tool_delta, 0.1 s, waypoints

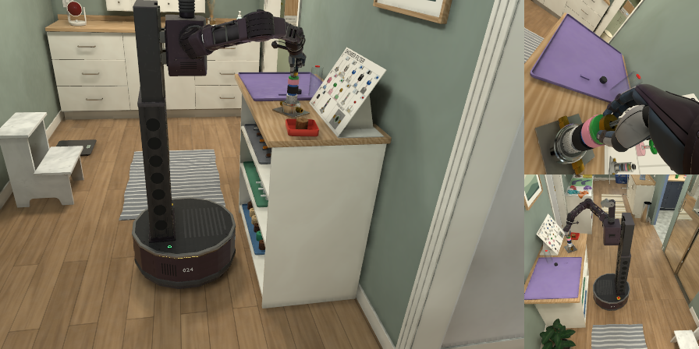R 154 427 1762, 3 100 3, 28 -4 96, 21, tips 14 22 104, 21 54 105, 6 57 105, -8 36 47, -18 35 43. Base. Camera 1463, 2 46 89, 100 -5 0

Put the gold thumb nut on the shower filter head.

R500502500501497576487t497506499i499499500m499495499r500500500l500500500
